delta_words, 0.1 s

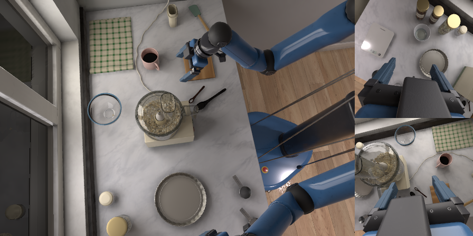R 16 915 472, -52 85 -7, -13 0 99, 94. L 101 933 -174, -36 91 -19, -48 -1 87, 94. Camera 1264, 0 96 28, 100 0 0

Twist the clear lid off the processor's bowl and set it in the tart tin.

R right 8 up 15 near 50 tipnear 1 tipleft 4 L right 7 up 3 near 14 ccw 1
